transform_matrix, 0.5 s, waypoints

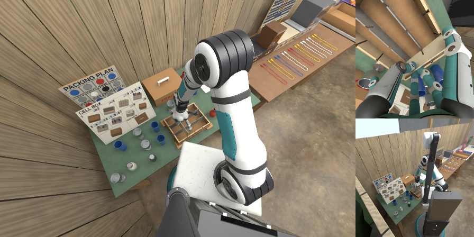R 364 278 134, -9 1 -100, -68 73 7, 1, tips 0 -7 147, 89 -29 145, 6 6 148, -6 7 147, -99 -33 140. Base. Camera 1 204 965, 41 10 -90, 24 -97 0
matrix: -0.725 -0.683 -0.086 0.364 -0.686 0.727 0.010 0.278 0.056 0.067 -0.996 0.134; gripper: 0.001; thumb: 0.000 -0.007 0.147; index: 0.089 -0.029 0.145; middle: 0.006 0.006 0.148; ring: -0.006 0.007 0.147; little: -0.099 -0.033 0.140
base: 0.000 0.000 0.000

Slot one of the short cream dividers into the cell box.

matrix: -0.725 -0.683 -0.086 0.365 -0.686 0.727 0.010 0.278 0.055 0.066 -0.996 0.129; gripper: 0.000; thumb: 0.001 0.002 0.142; middle: -0.004 -0.007 0.139; ring: 0.001 -0.001 0.141; little: -0.100 -0.033 0.141
